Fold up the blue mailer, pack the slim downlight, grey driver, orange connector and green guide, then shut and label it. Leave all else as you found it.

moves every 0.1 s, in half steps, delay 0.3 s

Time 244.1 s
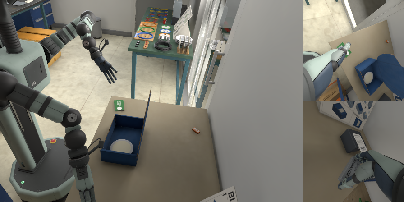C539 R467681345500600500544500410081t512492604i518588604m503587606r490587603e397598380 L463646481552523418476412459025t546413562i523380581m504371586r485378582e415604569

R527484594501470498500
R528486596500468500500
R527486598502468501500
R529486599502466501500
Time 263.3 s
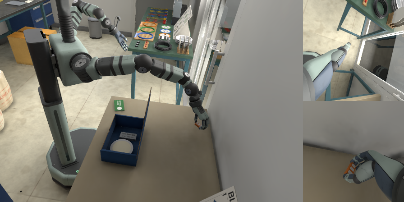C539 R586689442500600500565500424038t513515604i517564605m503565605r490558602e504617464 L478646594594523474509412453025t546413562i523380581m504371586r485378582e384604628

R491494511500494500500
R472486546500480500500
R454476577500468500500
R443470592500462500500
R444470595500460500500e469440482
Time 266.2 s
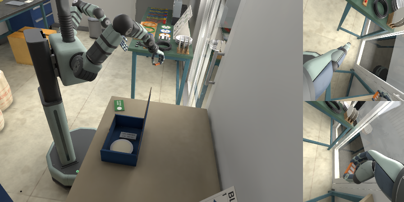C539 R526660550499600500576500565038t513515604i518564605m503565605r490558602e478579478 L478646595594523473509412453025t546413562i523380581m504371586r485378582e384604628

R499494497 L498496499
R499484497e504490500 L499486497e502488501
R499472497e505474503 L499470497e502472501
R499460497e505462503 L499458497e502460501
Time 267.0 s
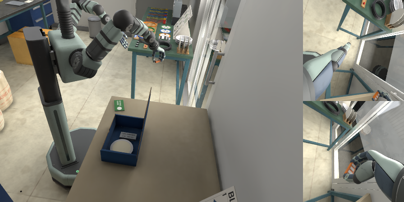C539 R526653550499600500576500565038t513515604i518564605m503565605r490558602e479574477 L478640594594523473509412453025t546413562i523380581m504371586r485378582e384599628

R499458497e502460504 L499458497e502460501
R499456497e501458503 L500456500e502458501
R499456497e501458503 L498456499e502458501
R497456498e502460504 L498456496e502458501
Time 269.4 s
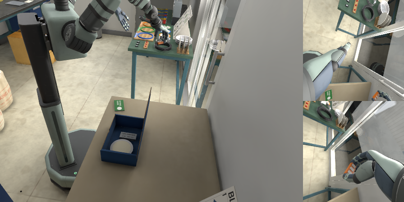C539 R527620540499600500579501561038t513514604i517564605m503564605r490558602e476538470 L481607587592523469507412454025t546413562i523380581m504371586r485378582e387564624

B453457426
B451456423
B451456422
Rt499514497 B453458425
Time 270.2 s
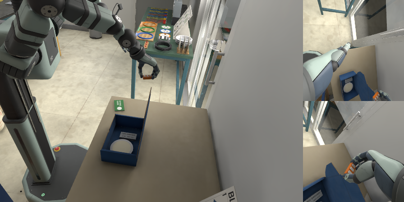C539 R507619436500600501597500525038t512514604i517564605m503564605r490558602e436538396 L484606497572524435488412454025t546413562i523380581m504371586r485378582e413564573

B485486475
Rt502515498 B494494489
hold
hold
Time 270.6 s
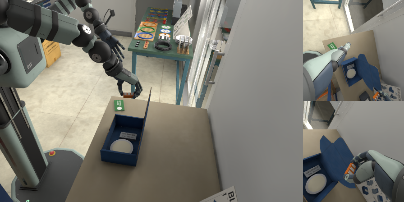C539 R492619405500600501599500512038t512514604i517564605m503564605r490558602e414538373 L476606468563524426481412456025t546413562i523380581m504371586r485378582e417564551

hold
hold
hold
hold
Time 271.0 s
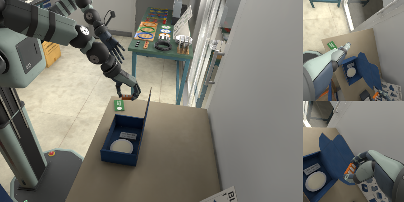C539 R492620404499600500599501511038t512514604i517564605m503564605r490558602e411538370 L477606468562524425481412457025t546413562i523380581m504371586r485378582e418564548

hold
hold
R494520510500484500500
R486540517500470500500
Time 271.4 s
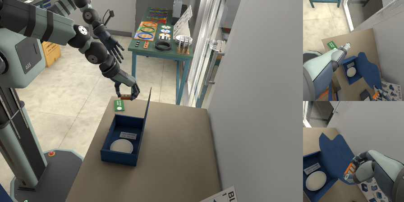C539 R491619403500600501599500511038t512514605i517564605m503564605r490558602e410538370 L476606467562523425481412456025t546413562i523380581m504371586r485378582e417564548

R482552520500462500500
R482552520501462498500
R484552521501462498500
R483552522500462500500
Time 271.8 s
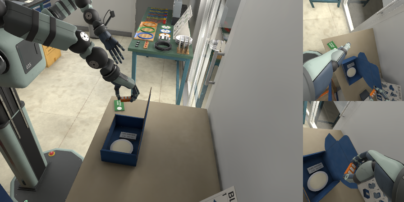C539 R489626407499600500596501528038t512514605i517564605m503564605r490558602e413541368 L476606467562523425481412457025t546413562i523380581m504371586r485378582e417564548

R483552522500462500500
R483550522500460500500
R484552523500460500500
R484552523500462500500
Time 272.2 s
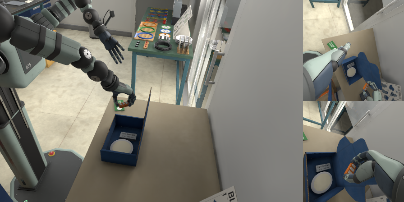C539 R487636410500600500587500550038t512514605i517564605m503564605r490558602e417545365 L476606467562523425481412456025t546413562i523380581m504371586r485378582e417564548

R483552522500464500500
R483552522501462498500
R483550522503462499500
R483550522502462501500
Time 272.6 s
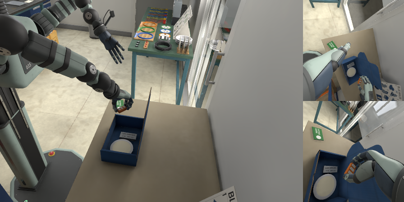C539 R483648416500600500567501574038t512514605i517564605m503564605r490558602e424554365 L476606467562523425481412456025t546413562i523380581m504371586r485378582e417564548

R484550521500462500500
R484550521500462500500
R483550522500462500500
R483552522500464500500
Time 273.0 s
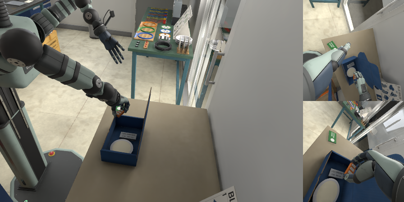C539 R481658420500600500547500588038t512514605i517564605m503564605r490558602e429560366 L476606467562523425481412456025t546413562i523380581m504371586r485378582e417564548

R485552519501468498500
R485554514501474498500
R491556508
R495558502500496500500
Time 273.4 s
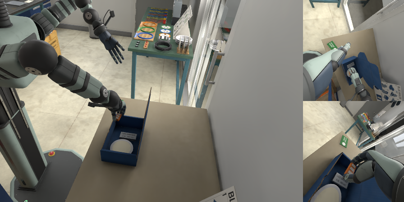C539 R478669425500600500522500598038t512514605i517564605m503564605r490558602e435569371 L476606467562523425481412456025t546413562i523380581m504371586r485378582e417564548

R498558499 L497498498
R497556498e512554502
R498556499
R498556499
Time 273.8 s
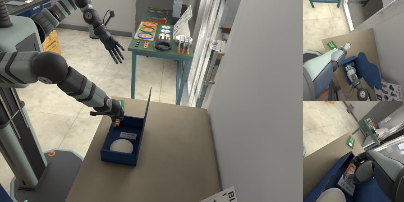C539 R476681427500600500512500599038t512514605i517564605m503564605r490558602e439578374 L476606467562523425481412456025t546413562i523380581m504371586r485378582e417564548

R498546499
R498534499
R498524499
R497518498
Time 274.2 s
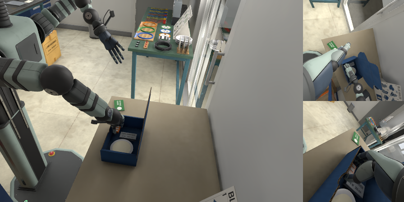C539 R476694427500600500513500599038t512514605i517564605m503564605r490558602e441590376 L476606467562523425481412456025t546413562i523380581m504371586r485378582e417563548

R498516499
R498516499
R498510499
hold
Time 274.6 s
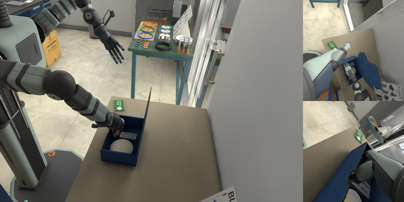C539 R476698427500600500513500599038t512514605i517564605m503564605r490558602e441594376 L476606467562523425481412457025t546413562i523380581m504371586r485378582e417563548

hold
Rt500508499i500496500m500498500
Rt501500500i500499500m500499500
Rt500499500i500501500m500501500r500501500
hold
Rt500499500i500501500m500502500r500502500
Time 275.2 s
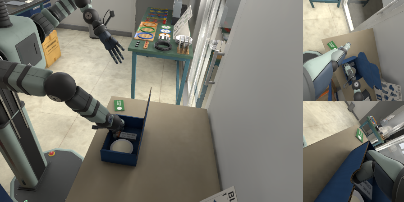C539 R476700427500600500513500599040t513512605i517565605m503565605r490559602e442596377 L476606467562523425481412457025t546413562i523380581m504371586r485378582e417563548

Ri500501500r500502500
Rt500494500i500505500m500505500r500506500
Rt500493500i500507500m500507500r500510500
Rt500493500i501507500m500508500r500510500
Rt500495500i501506500
Ri501502500m500504500
Rt500499500i500499500m500501500
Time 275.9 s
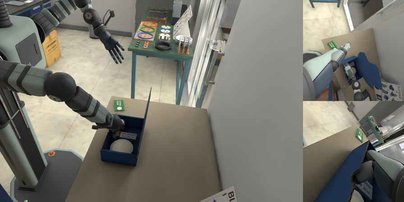C539 R476700427500600500513500599048t513509605i517569605m503569605r490565602e442596377 L476606467562523425481412457025t546413562i523380581m504371586r485378582e417563548

R498492499t500506500i500497500m500499500
R498480499t501517499i500491500m500495500
R498460499t502527496i500486499m500492499
R497444501t500496500i500501500m500499500
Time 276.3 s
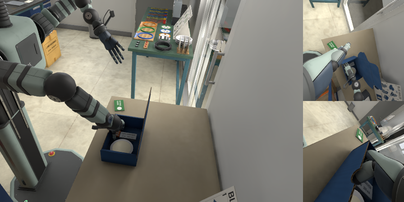C539 R476700427500600500513500599056t513505605i518573605m503574605r490571602e442596377 L476606467562523425481412457025t546413562i523380581m504371586r485378582e417564548

R497428501
R496416500500498500500t499484501m500503501
R498410492
R499412477e476436473
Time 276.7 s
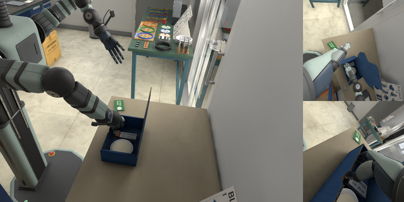C539 R476693427500600500513500599030t514523603i518564605m503568604r490571602e441589376 L476606467562523425481412457025t546413562i523380581m504371586r485378582e417563548

R499430449e474452460
R500452415e472468447
R500472394e471482442
R500478387e471488442
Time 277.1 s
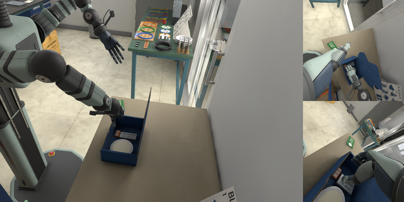C539 R476673424500600500512500599051t513507604i518571605m503571605r490571602e436572370 L476606468562523425481412457025t546413562i523380581m504371586r485378582e417564548

R498478386e469490446
R500478387e470496448
R500476387
R499476389
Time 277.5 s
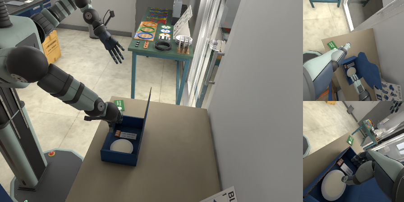C539 R477667402500600500512500599052t513507604i518571605m503571605r490571602e429568358 L476606467562523425481412457025t546413562i523380581m504371586r485378582e417563548

R499480417
R498490460
hold
hold
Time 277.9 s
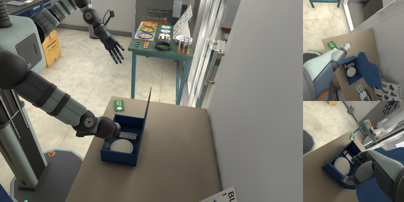C539 R477663382500600501512499599052t513507604i518571605m503571605r490571602e424568350 L476606467562523425481412456025t546413562i523380581m504371586r485378582e417564548

hold
hold
hold
hold
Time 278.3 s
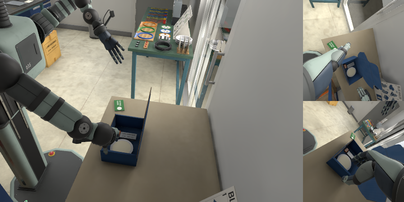C539 R477662376500600500512500599052t513507604i518571605m503571605r490571602e422568348 L476606467562523425481412456025t546413562i523380581m504371586r485378582e417564548

hold
hold
hold
Lt509506504i499504505m500502502
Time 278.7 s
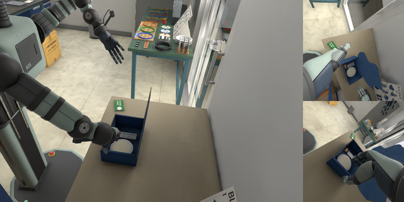C539 R477662376500600500512500599052t513507604i518571605m503571605r490571602e422568348 L476606467562523425481412456025t546413562i523380581m504371586r485378582e417564548

Lt519528517i497511512m500511509r501505505
Lt512553532i496523519m500525516r502513512
Lt484572537i496525517m500530515r503520515
Lt452573525i498520512m500527510r503524514
Lt454550511i499510505r502517509
Lt471526499r501511505
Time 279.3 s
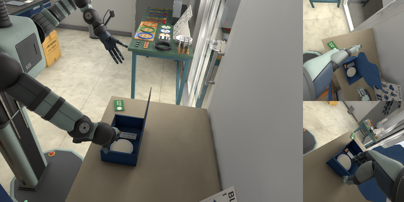C539 R477662376500600500512500599052t513507604i518571605m503571605r490571602e422568349 L476606467562523425481412456043t564448586i519396597m504389599r487387590e417564548

Lt488510497r501505502
L497502501503502499500t495499500i500502501m499503500r501505500
L499518506513510498500i500504501m499506500r500506500
L498538512522520498500t499491502m500502500
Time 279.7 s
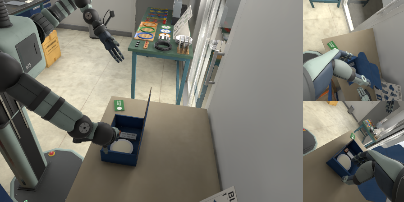C539 R477662376500600500512500599052t513507604i518571605m503571605r490571602e423568349 L476606467562523425481412456081t516508604i518411604m504410606r489408602e417564548

L497550514527526497500t500499500i500501500r500501500
L497552514527528497500i500501500m500501500r500501500
L498550512530528496500i499500500
L498548512530526496500i500501500
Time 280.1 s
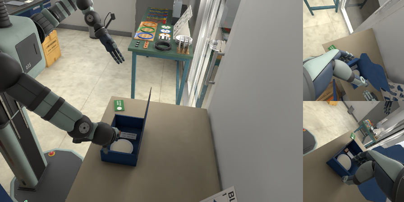C539 R477662376500600500512500599052t513507604i518571605m503571605r490571602e422568349 L476613469554533422474419448076t513503605i518415605m503413606r489414602e418566549

R497498501 L498548512529526498500i500499500
L496550511529526498500i501500500
L497548510527526497500
L497548510528526495500
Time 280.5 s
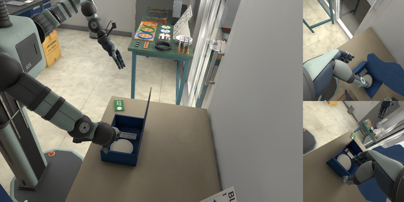C539 R477662376500600500512500599052t513507604i518571605m503571605r490571602e422568349 L475624471539548421461431439078t513506604i518416605m503415606r489415602e420568549

L498548512528526495500e518518492
L496550511530526496500i499500500
L496550511529526498500
L499550511529526498500
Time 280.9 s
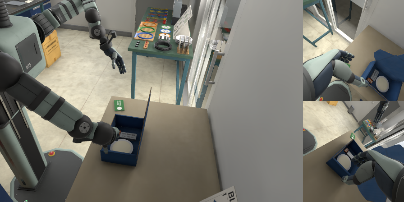C539 R477662377500600500512500599052t513507604i518571605m503571605r490571602e423567349 L475634473527561426449444435078t513506604i518416605m503415606r489415602e422570548

L497550510529526498500
L495550509528526495500
L498548508528526495500
L498548508527526497500
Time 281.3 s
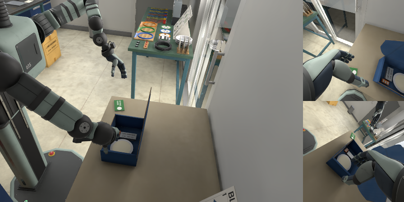C539 R477662377500600500512500599052t513507604i518571605m503571605r490571602e423567349 L474645476515575436435459436078t513506604i517416605m503415606r489415602e426573545

L497548510529526498500
L496550511530526496500e525522477
L497550510530526496500
L495552509527526497500
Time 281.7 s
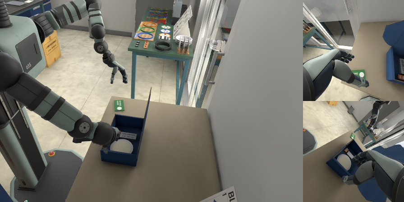C539 R477662377500600500512500599052t513507604i518571605m503571605r490571602e422567349 L474657478505588453421475444078t513506604i517416605m503415606r489415602e432575539

L496550507527526497500
L495550509530526496500
L495550509530526496500
L493552508529526498500
